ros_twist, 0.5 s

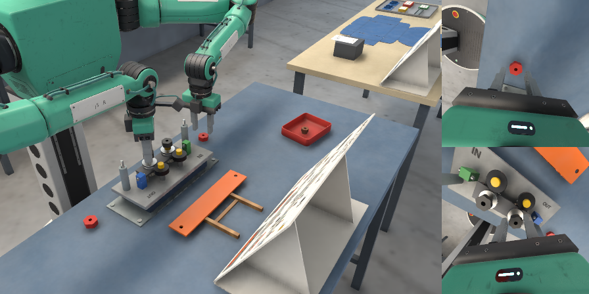R 463 -68 117, 1 0 -100, 70 -71 1, 35. L 432 196 47, 1 0 -100, 98 19 1, 42. Base. Camera 1102 -624 713, -48 66 -57, 81 59 -1

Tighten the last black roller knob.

right_twist: {linear: {x: 0.000, y: 0.000, z: -0.001}, angular: {x: 0.00, y: 0.00, z: 0.05}}
right_gripper: {position: 0.015}
left_twist: {linear: {x: 0.000, y: 0.000, z: 0.000}, angular: {x: 0.00, y: 0.00, z: 0.00}}
left_gripper: {position: 0.042}
cmd_vel: {linear: {x: 0.000, y: 0.000}, angular: {z: 0.000}}
